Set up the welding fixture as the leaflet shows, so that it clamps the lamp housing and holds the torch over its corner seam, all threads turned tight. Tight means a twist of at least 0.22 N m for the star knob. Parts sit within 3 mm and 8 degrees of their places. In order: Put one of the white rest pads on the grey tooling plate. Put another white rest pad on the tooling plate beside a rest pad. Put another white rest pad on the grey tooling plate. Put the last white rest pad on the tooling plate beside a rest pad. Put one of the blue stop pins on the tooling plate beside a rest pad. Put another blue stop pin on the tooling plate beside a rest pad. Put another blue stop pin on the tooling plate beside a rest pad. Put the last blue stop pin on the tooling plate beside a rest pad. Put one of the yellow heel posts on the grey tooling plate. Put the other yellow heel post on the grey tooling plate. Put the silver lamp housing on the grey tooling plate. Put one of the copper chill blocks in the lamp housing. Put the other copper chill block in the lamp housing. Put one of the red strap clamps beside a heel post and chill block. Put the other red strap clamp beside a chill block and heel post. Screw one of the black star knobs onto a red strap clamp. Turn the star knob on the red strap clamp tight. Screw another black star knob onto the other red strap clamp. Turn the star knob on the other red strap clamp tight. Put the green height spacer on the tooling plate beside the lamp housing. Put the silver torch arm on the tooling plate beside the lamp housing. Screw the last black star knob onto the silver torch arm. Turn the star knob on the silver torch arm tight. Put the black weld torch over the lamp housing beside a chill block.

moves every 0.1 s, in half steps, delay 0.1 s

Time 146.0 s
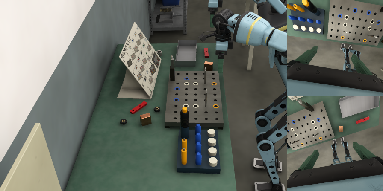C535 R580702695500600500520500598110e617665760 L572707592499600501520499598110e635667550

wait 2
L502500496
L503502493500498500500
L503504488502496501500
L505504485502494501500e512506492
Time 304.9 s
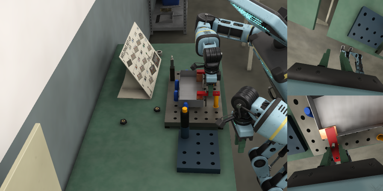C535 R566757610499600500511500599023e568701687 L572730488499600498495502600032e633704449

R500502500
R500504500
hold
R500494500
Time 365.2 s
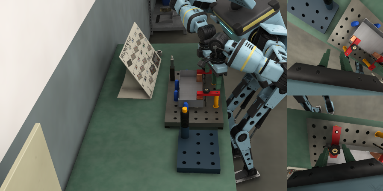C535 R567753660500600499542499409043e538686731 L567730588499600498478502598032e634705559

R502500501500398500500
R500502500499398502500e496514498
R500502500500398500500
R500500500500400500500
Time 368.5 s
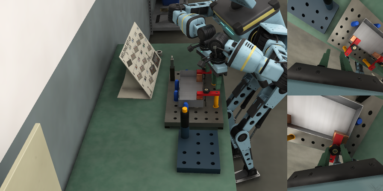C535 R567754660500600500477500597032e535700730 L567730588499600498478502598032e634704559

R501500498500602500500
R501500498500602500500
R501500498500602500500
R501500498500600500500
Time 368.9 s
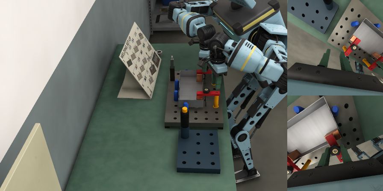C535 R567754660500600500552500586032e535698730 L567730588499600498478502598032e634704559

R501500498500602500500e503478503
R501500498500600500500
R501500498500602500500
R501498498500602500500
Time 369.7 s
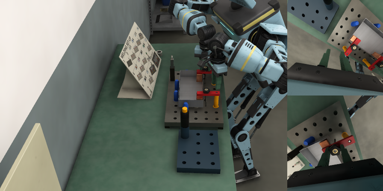C535 R567754660500600499587500451032e537690730 L567730588499600498478502598032e634704559

R501498498500602500500e508474501
R498498499500600500500
R498498499500602500500
R498498499500602500500
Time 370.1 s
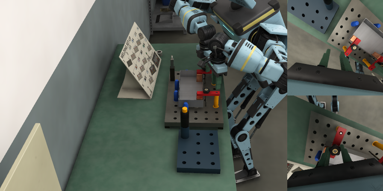C535 R567754660499600500537500407032e538686730 L567730588499600498478502598032e634704559

R498498499500604500500
R498498499500602500500e515466500
R498498499500602500500
R498498499500594500511
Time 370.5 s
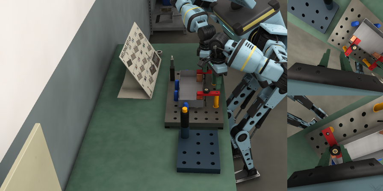C535 R567754660499600500452500412032e542678730 L567730588499600498478502598032e634704559

R498498499500558500500
R500498500500520500500
hold
hold
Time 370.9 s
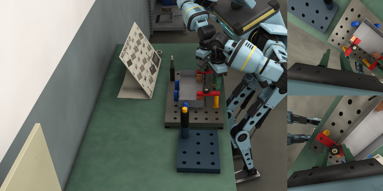C535 R567753660500600500431500428043e543676730 L567730588499600498478502598032e634704559

hold
R500502500500456500500
R500502500499414502500
R500500500499400502500
R500500500500400500500
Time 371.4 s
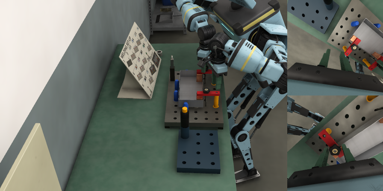C535 R567754660499600499466499406043e540680730 L567730588499600498478502598032e634704559

R500500500500398500500
R500500500500398500500
R500500500500398500500
R500500500500398500500
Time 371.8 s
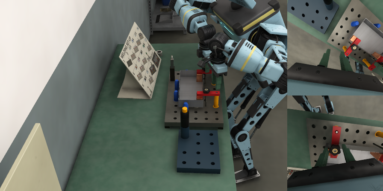C535 R567754660500600499541499409043e538687731 L567730588499600498478502598032e634704559

R500500500500398500500
R500502500500400500500e496514498
R500502500499398502500
R503500499499398502500
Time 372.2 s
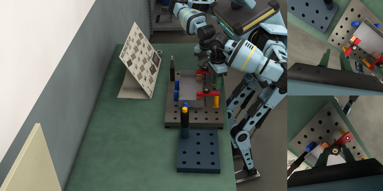C535 R567754660500600499593500464043e536691731 L567730588499600498478502598032e634705559

R502500501500398500500
R500500500500400500500
R498500499500400500500
R500500500500398500500
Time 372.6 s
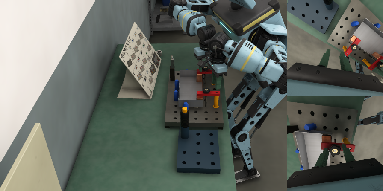C535 R567754660500600499592501539043e535695730 L567730588499600498478502598032e634705559

R502500501500398500500
R500500500500400500500
R500500500500400500500e499510497
R500500500500400500500
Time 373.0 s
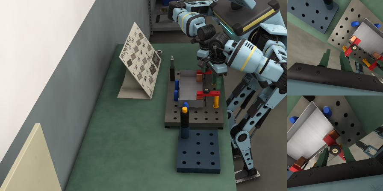C535 R567754660500600499538500592043e535699730 L567730588499600498478502598032e634705559

R500500500500398500500
R500500500500398500500
R500502500500398500500
R500500500500400500500e501504498
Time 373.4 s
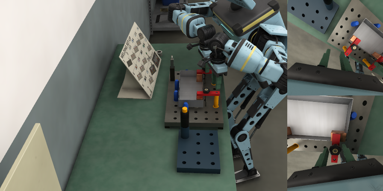C535 R567754660500600500463500593043e534702730 L567730588499600498478502598032e634705559

R500500500500398500500
R500500500500406500500
R500502500500442500500
R500500500499480502500
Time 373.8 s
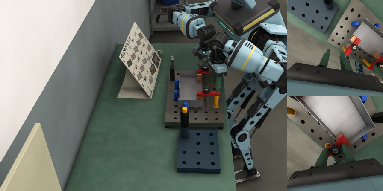C535 R567754660500600500411500547043e534703729 L567730588499600498478502598032e634704559

hold
R500500500500500500478
hold
hold
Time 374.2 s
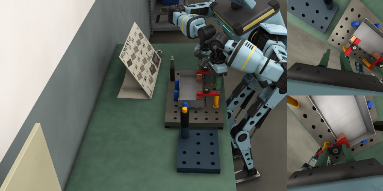C535 R567754660499600500410499543042e534703729 L567730588499600498478502598032e634704559

hold
hold
hold
R501500498500544500500
R501500498500586500500
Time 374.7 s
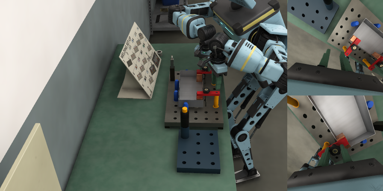C535 R567754660499600500416499555033e534703729 L567730588499600498478502598032e634704559

R501500498500600500500
R500500500500602500500
R500500500500600500500
R500500500500602500500e501484503
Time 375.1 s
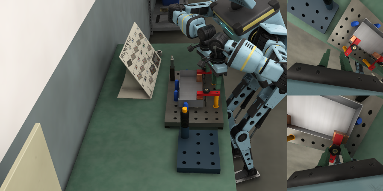C535 R567754660500600500477500597033e534701730 L567730588499600498478502598032e634704559

R501500498500602500500
R501500498500602500500
R501500498498600499500
R500500500500600500500
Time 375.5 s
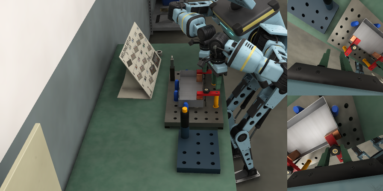C535 R567754660500600500552500586033e535698730 L567730588499600498478502598032e634705559

R500500500500602500500e504480502
R500500500500602500500
R500500500500600500500
R500500500500602500500
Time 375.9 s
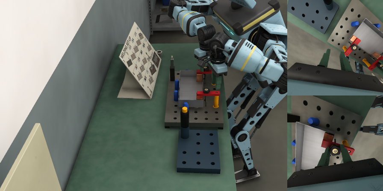C535 R567754660500600500594500534033e535695730 L567730588499600498478502598032e634704559

R500498500500602500500
R500498500500600500500
R500498500500600500500e508472501
R500498500500600500500
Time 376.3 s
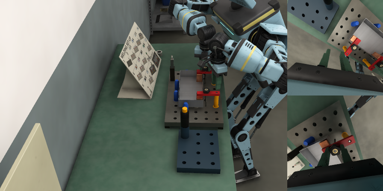C535 R567754660500600499587500450033e537690730 L567730588499600498478502598032e634705559

R500498500500602500500
R500498500500602500500
R500498500500602500500
R500498500500600500500
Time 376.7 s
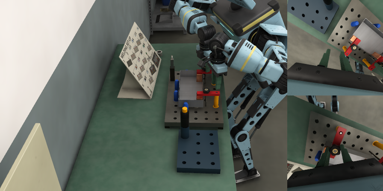C535 R567754660499600499536500407033e538686730 L567730588499600498478502598032e634705559

R500498500500600500500
R500498500500602500500
R500498500500600500500
R498498499500596500510
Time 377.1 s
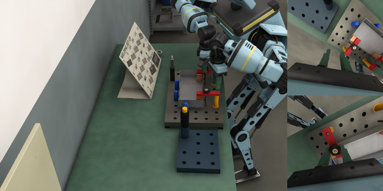C535 R567754660499600500453499412033e541680730 L567730588499600498478502598032e634705559

R498498499500560500500
hold
hold
hold
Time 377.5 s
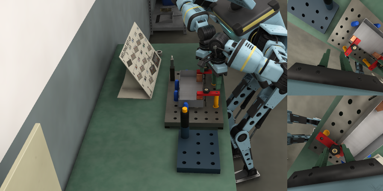C535 R567754660499600500431499427043e542678730 L567730588499600498478502598032e634705559

hold
R502500501500458500500
R502500501500414500500
R500502500500400500500
R500502500500398500500
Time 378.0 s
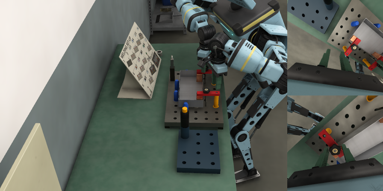C535 R567754660499600500458499409043e541680730 L567730588499600498478502598032e634705559

R500500500500400500500e489518504
R501500498500400500500
R500500500499398502500
R500502500500398500500
